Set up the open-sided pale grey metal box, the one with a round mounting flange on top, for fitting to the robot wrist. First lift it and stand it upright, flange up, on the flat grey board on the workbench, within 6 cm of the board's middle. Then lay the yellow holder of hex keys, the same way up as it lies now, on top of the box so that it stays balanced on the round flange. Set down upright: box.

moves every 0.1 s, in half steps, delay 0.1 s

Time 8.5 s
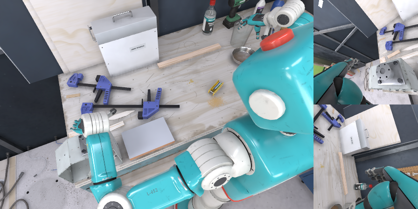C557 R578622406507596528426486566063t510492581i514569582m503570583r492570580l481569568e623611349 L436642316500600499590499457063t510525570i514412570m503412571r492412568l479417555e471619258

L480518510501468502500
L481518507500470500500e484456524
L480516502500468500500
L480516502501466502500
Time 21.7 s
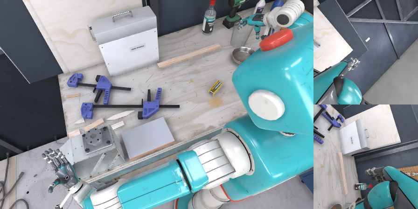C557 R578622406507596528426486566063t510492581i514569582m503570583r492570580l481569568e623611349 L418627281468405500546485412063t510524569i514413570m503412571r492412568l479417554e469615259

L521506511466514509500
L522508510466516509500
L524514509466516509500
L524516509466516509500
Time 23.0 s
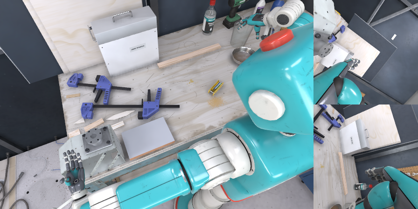C557 R578622406507596528426486566063t510492581i514569582m503570583r492570580l481569568e623611349 L425632286483412544533453418063t511524570i514413570m503412571r492412568l479417554e470612258

Lt531469508i505494495m500493499r498497499l498500501
Lt539444499i507492493m501488497r496495498l495501501
Lt525429483i507494493m501489496r494492495l493501501
Lt508445480m501492495r495495496l492501500
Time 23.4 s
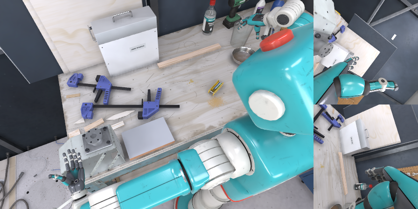C557 R578622406507596528426486566063t510492581i514569582m503570583r492570580l481569568e623611349 L425632286483412544533453418063t552475572i521404563m503400568r488406565l475418555e470612258

Lt497471486r497497496
Lt494489495l495500499
Lt496495498
R503502498 L503500498t497497499
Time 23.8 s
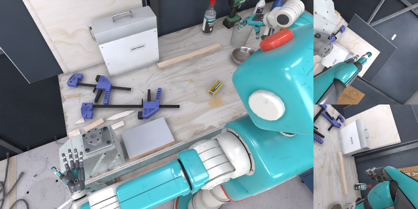C557 R578622406507596528426486566063t510492581i514569582m503570583r492570580l481569568e623611349 L425632286483412544533453418034t547444558i523405564m504396564r485403562l468418554e470612258

R503508498e495514503 L503506498t498498499e500508500
R505520497e493528504 L503518498e500520500
R503532498e493542504 L503532498e500532500
R503542498e493552504 L503542498e500544500
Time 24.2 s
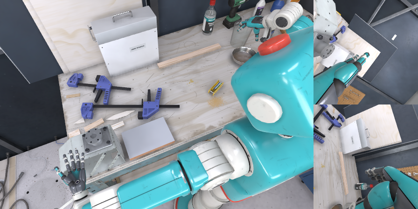C557 R578626406507596528426486566063t510492581i514569582m503570583r492570580l481569568e623616349 L425636286483412544533453418032t545442557i523405563m504396564r485403561l468418554e470616258

R503552498e495558503 L503550498e501552502
R503558498e496560500 L502558499e501562502
R503554498e496556500 L503552498e501556502
R502546496e495550503 L503544498e500546500
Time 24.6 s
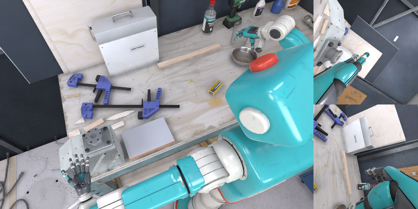C557 R578638406507596528426486566063t510492581i514569582m503570583r492570580l481569568e622628349 L425648286483412544533453418032t545442557i523405563m504396564r485403561l468418554e470628258

R502542496e495548503 L503542498e500544500
R503544498e495550503 L503544498e500544500
R503546498e495552503 L503546498e500548500
R503546498e495552503 L503544498e500546500
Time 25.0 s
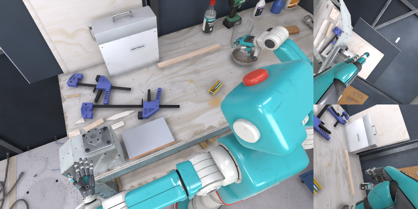C557 R578647406507596528426486566063t510492581i514569582m503570583r492570580l481569568e622638349 L425657286483412544533453418032t545442557i523405563m504396564r485403561l468418554e470637258

R503546498e495552503 L503546498e500546500
R503546498e495552503 L503544498e500546500
R503546498e495552503 L503544498e500546500
R505546497e495552503 L503546498e501548502
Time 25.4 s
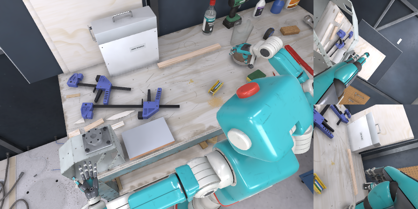C557 R578657406507596528426486566063t510492581i514569582m503570583r492570580l481569568e621649350 L425667286483412544533453418032t545442557i523405563m504396564r485403561l468418554e470647258

R505544497e495550503 L503544498e499546503
R503540498e493548504 L503540498e498540501
R502534499e491546508 L503532498e498532501
R503524498e491536505 L502522499e498522501
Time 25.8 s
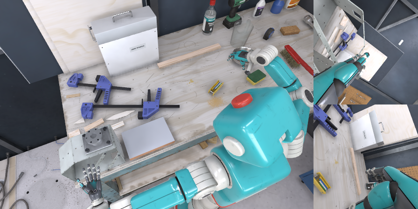C557 R578666406507596528426486566063t510492581i514569582m503570583r492570580l481569568e621659350 L425676286483412544533453418032t545442557i523405563m504396564r485403561l468418554e469655258

Re493520504 L502510499
hold
hold
L503502498502500496500
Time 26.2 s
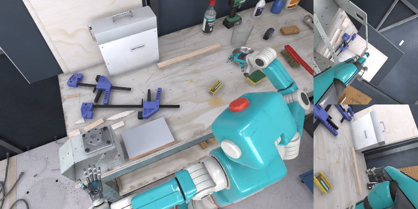C557 R578667406507596528426486566063t510492581i514569582m503570583r492570580l481569568e620661350 L425677286483412544533453418032t545442557i523405563m504396564r485403561l468418554e469657258

R503502498 L499506498506500490500
L496508500511500484500
L494508501516500479500
L494508506517502478500
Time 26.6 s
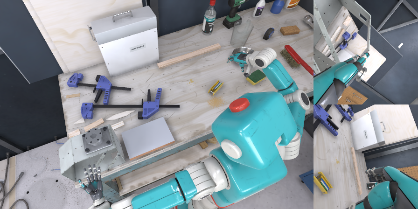C557 R578667406507596528426486566063t510492581i514569582m503570583r492570580l481569568e620661350 L424679287473411537528456415032t545442557i523405563m504396564r485403561l468418554e470658258

L495506508514502480500
L495502512509500488500
L496498516
L493498523
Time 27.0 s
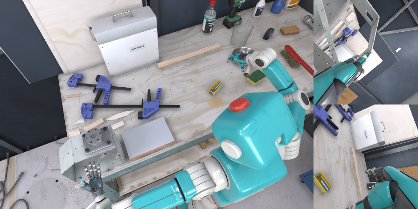C557 R578667406507596528426486566063t510492581i514569582m503570583r492570580l481569568e620661350 L422679289465412531524459412032t545442557i523405563m504396564r485403561l468418554e469659259

L491498528
L488498535
L489498539
L486498543
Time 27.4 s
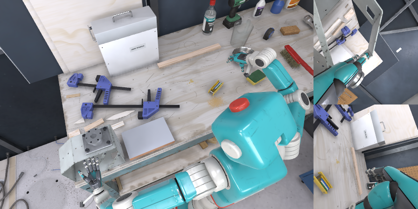C557 R578667406507596528426486566063t510492581i514569582m503570583r492570580l481569568e620661350 L419679297465412531524460412032t545442557i523405563m504396564r485403561l468418554e469662260

L484498547
L487498540
L492498530
L498498515
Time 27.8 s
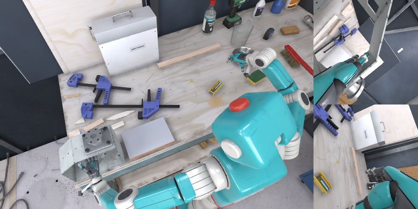C557 R578667406507596528426486566063t510492581i514569582m503570583r492570580l481569568e620661350 L416679305465412531524459412032t545442557i523405563m504396564r485403561l468418554e470666264

hold
hold
L503498498
hold
L501498502
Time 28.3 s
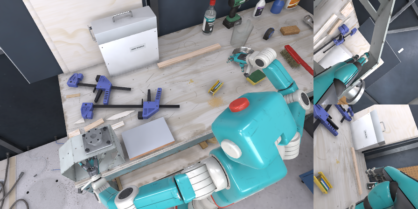C557 R578667406507596528426486566063t510492581i514569582m503570583r492570580l481569568e620661350 L415679306465412531524459412032t545442557i523405563m504396564r485403561l468418554e470667264

L500498507
L499498514
L496498521
L495498524
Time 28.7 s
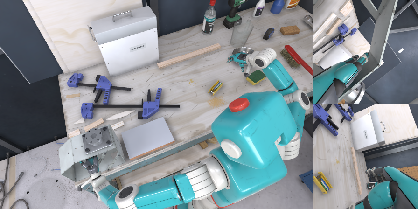C557 R578667406507596528426486566063t510492581i514569582m503570583r492570580l481569568e620661350 L414679309465412531524459412032t545442557i523405563m504396564r485403561l468418554e470668266

L496498525
L498498524
L498500524
L498500524
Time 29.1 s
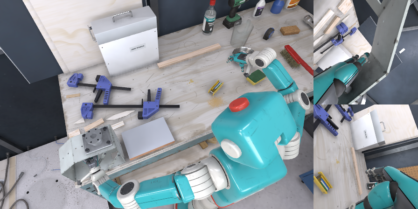C557 R578667406507596528426486566063t510492581i514569582m503570583r492570580l481569568e620661350 L413679315465412531524459412032t545442557i523405563m504396564r485403561l468418554e470671271

L498498524
L500494523
L505492520
L508488514
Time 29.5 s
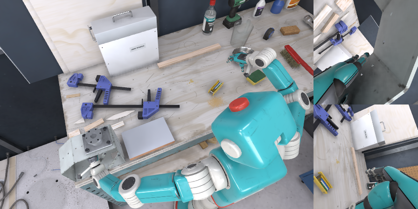C557 R578667406507596528426486566063t510492581i514569582m503570583r492570580l481569568e620661350 L412679320465412531524459412032t545442557i523405563m504396564r485403561l468418554e470673275

L510484506
L510486501
hold
hold
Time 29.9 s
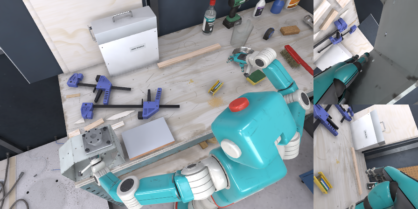C557 R578667406507596528426486566063t510492581i514569582m503570583r492570580l481569568e620661350 L413677321465412531524459412032t545442557i523405563m504396564r485403561l468417553e470670272

Ll499501501
hold
hold
Ll499502501
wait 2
Ll499501502
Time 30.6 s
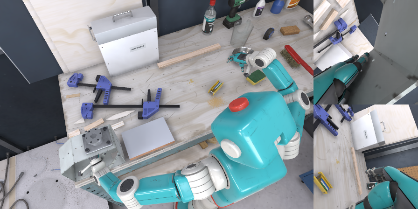C557 R578667406507596528426486566063t510492581i514569582m503570583r492570580l481569568e620661350 L413677321465412531524459412032t545442557i523405563m504396564r485403561l468418553e470670272

Ll499502503
Ll499502502
Ll499502502
hold
L504494500
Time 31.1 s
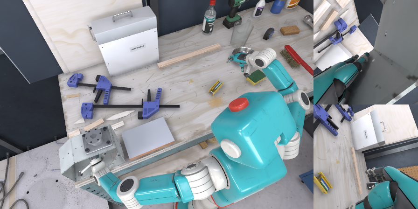C557 R578667406507596528426486566063t510492581i514569582m503570583r492570580l481569568e620661350 L413677321465412531524459412032t545442557i523405563m504396564r485403561l467418553e470670272

L506492499
L506490499l500502503
L505488497
L503486498
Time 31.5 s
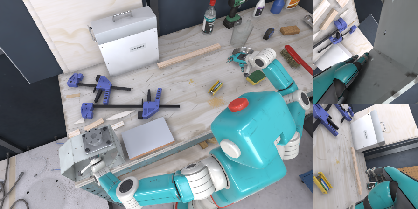C557 R578667406507596528426486566063t510492581i514569582m503570583r492570580l481569568e621661350 L413676321465412532524459412032t545442557i523404563m504396564r485403561l468416551e469669272

L504486500l499504505
L506484499502500499500l499505506
L505482497l499506507
L506480499t500501502l499507508
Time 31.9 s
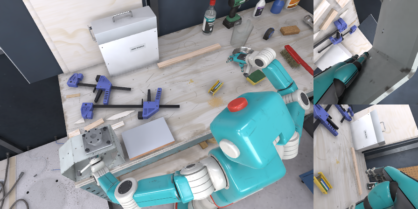C557 R578667406507596528426486566063t510492581i514569582m503570583r492570580l481569568e621661350 L413676321465412533523458412031t545441555i523404563m504396564r485402560l468415550e469668270

L506476499r499501502l499508509
L506474499t500503503l499509510
L506474499t499502503l499509511
L508474498t500502503m500501501r500502503l500510512
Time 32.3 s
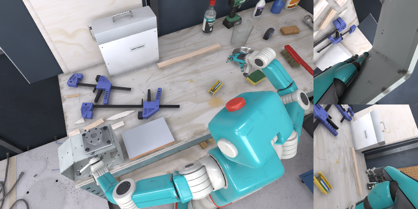C557 R578667406507596528426486566063t510492581i514569582m503570583r492570580l481569568e621661350 L413674322466412532524459412031t545441557i523404563m504396564r485401560l467415549e469667269

L508474498t501502502m500501501l500511513
L506476499l500512514
L506478499t499502502r500502503l500512513
Lt499502502l500512513
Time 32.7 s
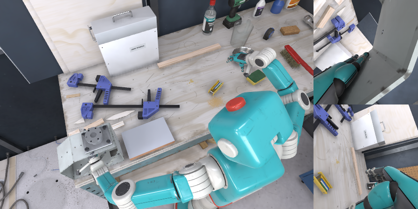C557 R578667406507596528426486566063t510492581i514569582m503570583r492570580l481569568e621661349 L413672321466411532524459412031t545441557i523404562m504397565r485403562l467417552e468666268

Lt500502502l500512512
Lt501503502l500512512
hold
Lr500500499
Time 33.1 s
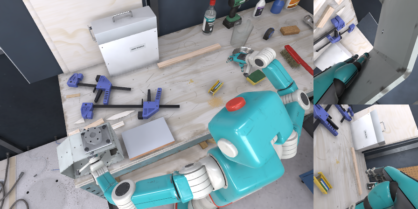C557 R578667406507596528426486566063t510492581i514569582m503570583r492570580l481569568e621661350 L413672321466411532524459412031t544442557i523404562m504397565r485403563l467418553e468665268

Lr500499499l500512512
R505500497 L504480500
L504476500r500499498
L506472499l500512511
L506468499
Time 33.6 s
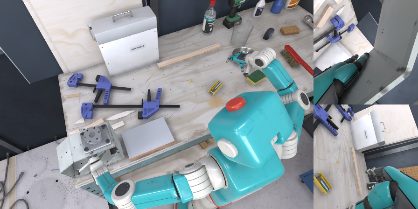C557 R578667406507596528426486566063t510492581i514569582m503570583r492570580l481569568e621661350 L413671321466411532524459412032t545442557i523404562m504397565r485403563l468419555e468664268

L506466499l499511509
L506464499
L507464500l499511509
L510462501t500501502
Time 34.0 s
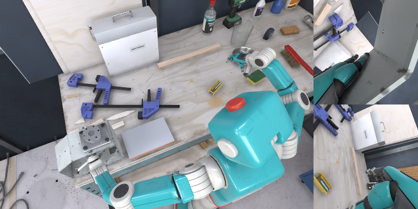C557 R578667406507596528426486566063t510492581i514569582m503570583r492570580l481569568e621661350 L413667321466411532524459412032t545442557i523404562m504397565r485404564l468418554e468661266

L513462502r500498497
L519464505
L528468509t501502501
L533470513r499498497l499512511
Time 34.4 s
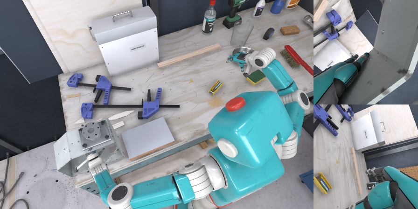C557 R578667406507596528426486566063t510492581i514569582m503570583r492570580l481569568e621661350 L415663322466412532525459412032t545442558i523404562m504397565r485403563l468418553e468657263

L536474514
L534480515
L533484513r500500499l499512512
L530486512t501502502
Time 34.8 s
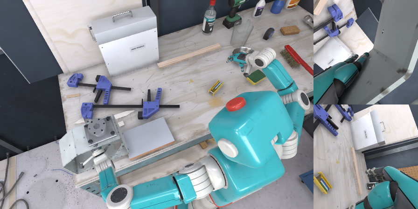C557 R578667406507596528426486566063t510492581i514569582m503570583r492570580l481569568e621661350 L422661325466412532525459412031t545442557i523404562m504397565r484402561l467417553e468655262

L529486510l499513512
L530486512r500499499
L530486512
L532484514t501502502l500512510
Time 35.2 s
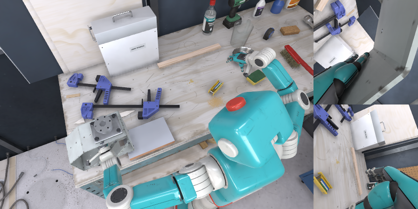C557 R578667406507596528426486566063t510492581i514569582m503570583r492570580l481569568e621661350 L427661328466411532525459412032t545442557i523404562m504397565r485403563l467419554e468654262

L532484514
L532484514
L532486514
L532486514
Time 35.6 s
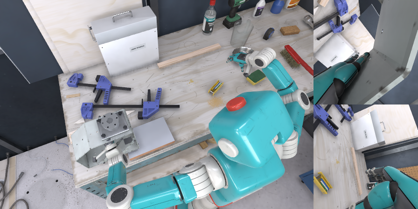C557 R578667406507596528426486566063t510492581i514569582m503570583r492570580l481569568e621661350 L433661331466411532525459412032t546442557i523404562m504397565r485402562l467419554e468655262

L532486514
L530486512
L530486512t500502502
L532486514l501512511
